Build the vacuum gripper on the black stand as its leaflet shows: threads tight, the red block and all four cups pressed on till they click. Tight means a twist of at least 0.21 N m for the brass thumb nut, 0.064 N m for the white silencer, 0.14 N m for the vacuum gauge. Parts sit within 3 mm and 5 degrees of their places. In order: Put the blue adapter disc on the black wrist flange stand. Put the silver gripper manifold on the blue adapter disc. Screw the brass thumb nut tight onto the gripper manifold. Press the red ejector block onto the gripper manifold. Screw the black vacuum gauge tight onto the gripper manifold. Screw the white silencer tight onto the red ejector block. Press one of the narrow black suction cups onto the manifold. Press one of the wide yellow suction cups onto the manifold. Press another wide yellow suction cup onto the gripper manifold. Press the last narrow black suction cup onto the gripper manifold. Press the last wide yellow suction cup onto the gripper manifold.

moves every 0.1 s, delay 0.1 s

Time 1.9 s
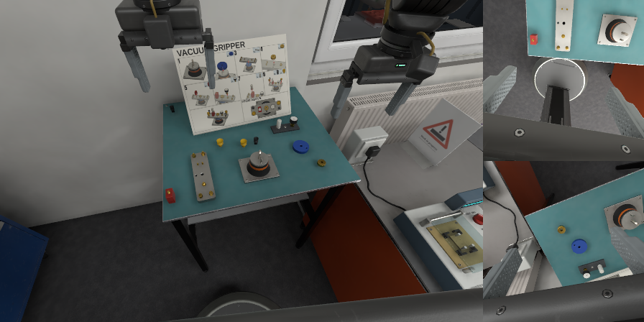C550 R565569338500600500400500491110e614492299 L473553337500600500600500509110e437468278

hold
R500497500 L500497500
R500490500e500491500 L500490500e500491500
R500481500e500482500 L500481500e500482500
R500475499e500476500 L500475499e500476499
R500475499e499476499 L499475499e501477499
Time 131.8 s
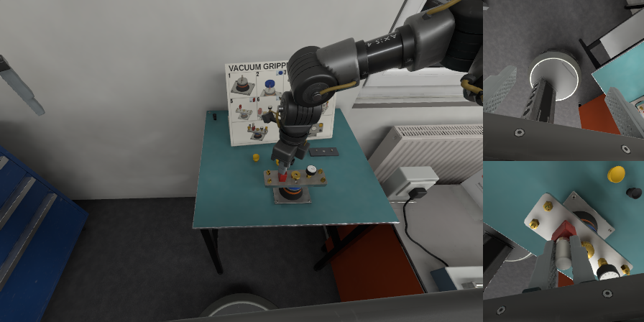C550 R533622341500600500573500568017e586524330 L410551307500600500574500568110e376480253

R500502500500559500500
R500502500500560500500
R500502500500560500500e503507501
R500502500500559500500
R500502500500559500500
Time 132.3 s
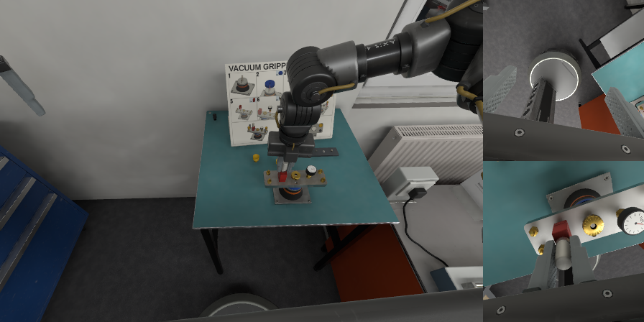C550 R533622341500600500596500472017e587527330 L410551307500600500574500567110e376480253

R500502500500559500500
R500502500500560500500e502505501
R500502500500559500500e499496500
R500501500500559500496
R500501500500559500509e501502500
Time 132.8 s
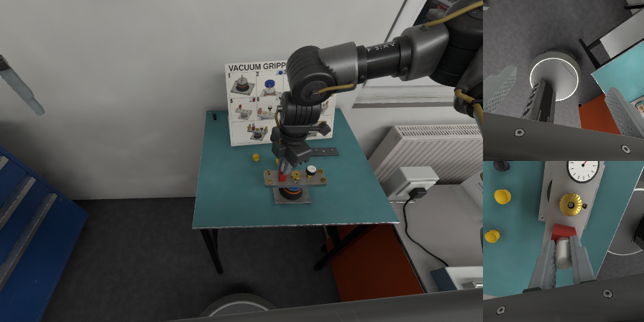C550 R533623341500600500526500403017e587529331 L410551307500600500574500568110e376480253

R500501500500559501500e502503500
R500501500500559501500e499496499
R500501500500559500500
R500501500500559500500e500504501
R500501500500555500500
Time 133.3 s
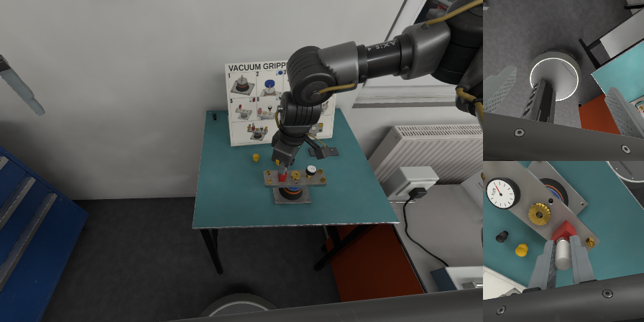C550 R533622342500600500431500428017e587529331 L410551307500600500574500568110e376479253

R500501500500537500500
hold
R500501500500503500500
hold
hold
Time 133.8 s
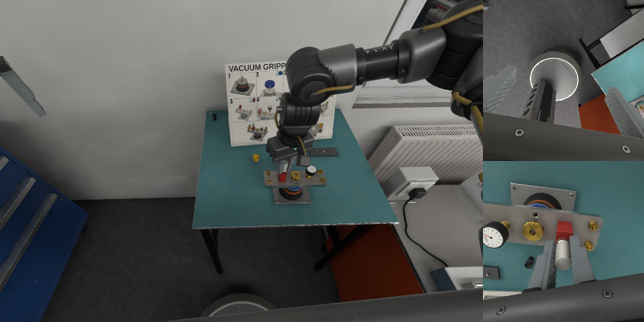C550 R533623341501600500407501464017e588531331 L410552307500600500574500567110e376480253

R500501500500499501510
R500501500500499501509
hold
hold
R500500500500488499500
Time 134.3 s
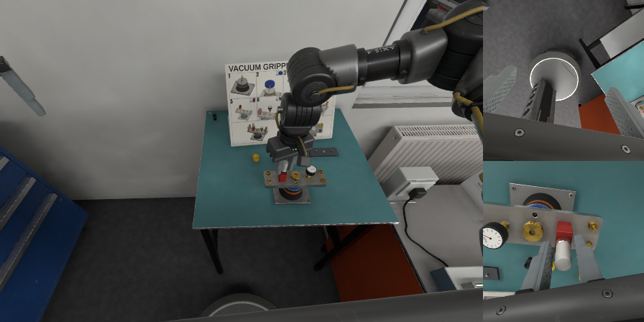C550 R533623341500600500407500463027e588531331 L410552307500600500574500568110e376480253

R500499500500466499500e497492499
R500498500500449500500
R500498500500443500500
R500499499500442500500e497492499
R500500500500441500500
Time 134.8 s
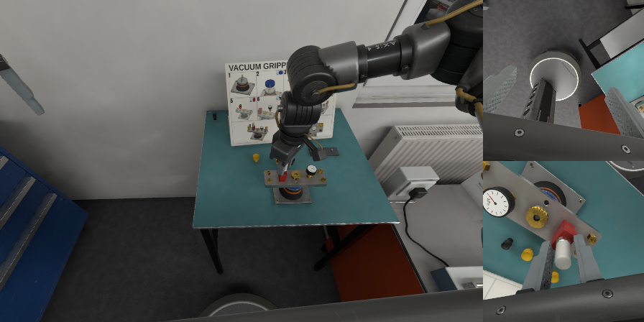C550 R533622341500600500443500418026e587528330 L410551307500600500574500568110e376480252

R500499500500442500500
R500500500500442500500e496490498
R500500500500442500500
R500500500500442500500
R500499500500442500500
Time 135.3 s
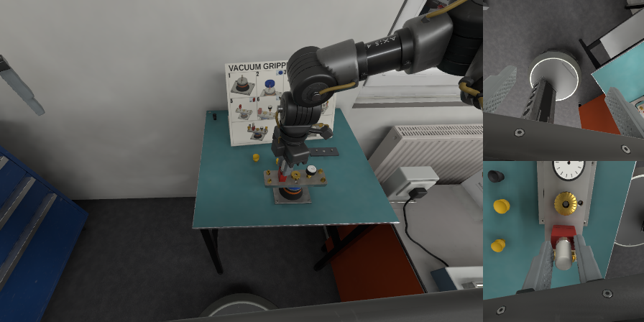C550 R533622341500600500549500413026e585523329 L410551307500600500574500568110e376480252

R501500500500442500500e495490498
R501500500500441500500
R500500500500442500500
R499500500500442500500
R500499500500442500500
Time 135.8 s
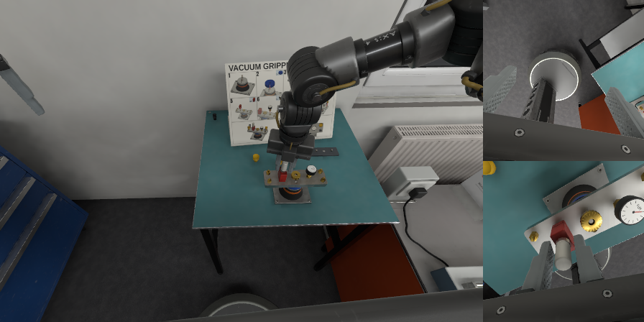C550 R533622341500600500599500486026e583520329 L410551307500600500574500568110e376480252

R501499500500441500500e495490498
R500500500500442500500
R500500500500442500500e499499500
R500500500500442500500
R500500500500441500500
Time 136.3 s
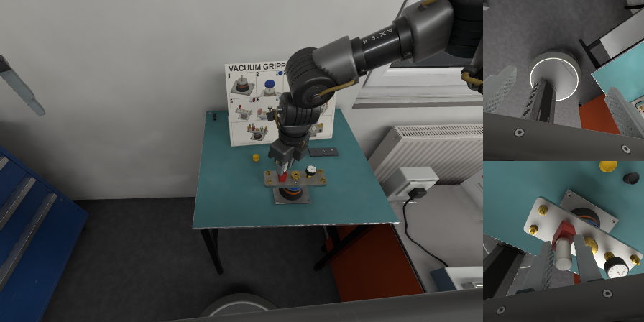C550 R533623341501600500565500576026e581517328 L410552307500600500574500567110e376480253

R500500500500442500500e500497499
R500500499500442500500e503502500
R500500499500442500500
R500500500500441500500
R500500500500442500500e501500500
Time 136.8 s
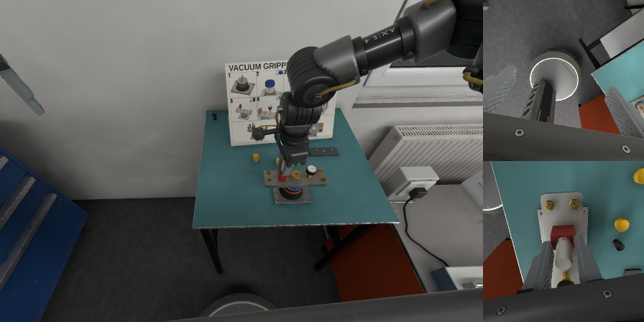C550 R533622341500600500469500595026e582517328 L410551307500600500574500568110e376480252

R500500500499454500500e503504501
R500500500499475500500
hold
hold
hold
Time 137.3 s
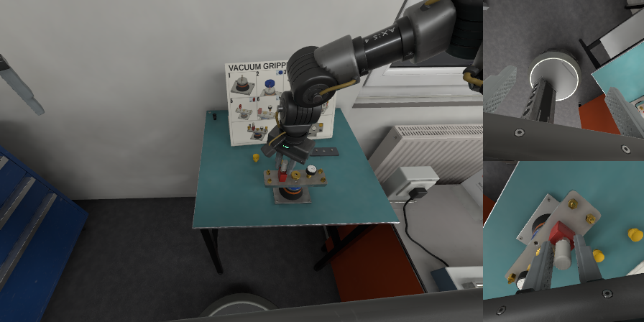C550 R533622341500600500419500559026e582517328 L410551307500600500574500568110e376480252

R500500499500500500497
R501500500500500500496
R501500500
R500500500500500500497
hold
R500499500500500500497
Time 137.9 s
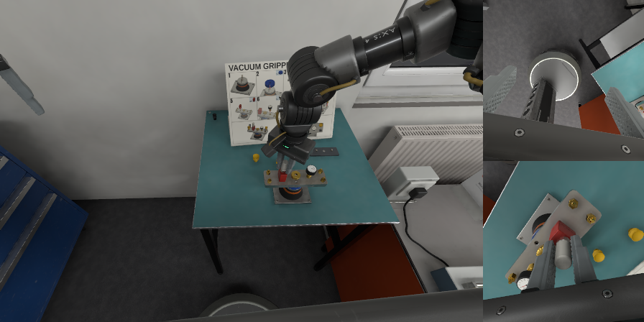C550 R533622341500600500419500559019e582517328 L410551307500600500574500568110e376480252

hold
hold
R500500500501512500500
R500500500501533500500
R500501500500549500500
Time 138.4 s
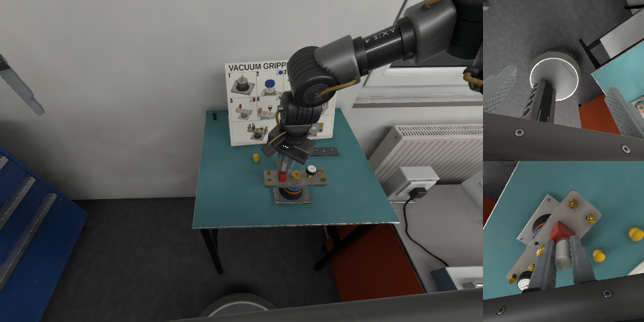C550 R533622341500600500427500568017e583518328 L410551307500600500574500568110e376480252

R500501500500555500500
R500501500500557500500
R500501500500557500500
R500501500500557500500e503507502
R500501500500556500500
